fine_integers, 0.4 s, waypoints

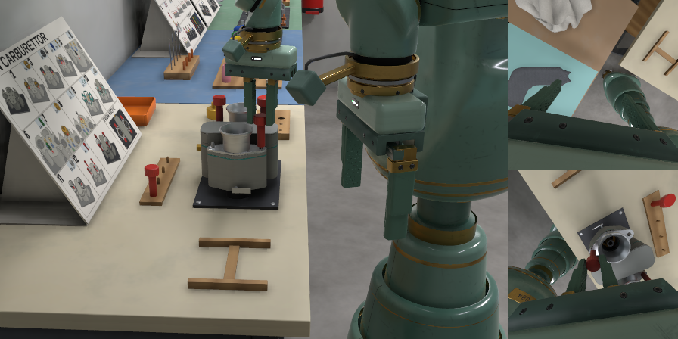R 342 -39 154, 0 0 -100, 86 -51 0, 24. L 335 430 222, 0 0 -100, 0 -100 0, 110. Base. Camera 590 1008 529, -20 -89 -40, -98 22 -1
34206,-3921,15417,-27293,-15550,-26,2351,33512,43035,22172,31410,-3,-15,11000,0,0,0

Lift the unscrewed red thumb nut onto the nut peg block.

34443,-4018,19283,-27776,-14723,77,1719,33525,43043,22166,31411,-3,-6,11000,6,0,-1
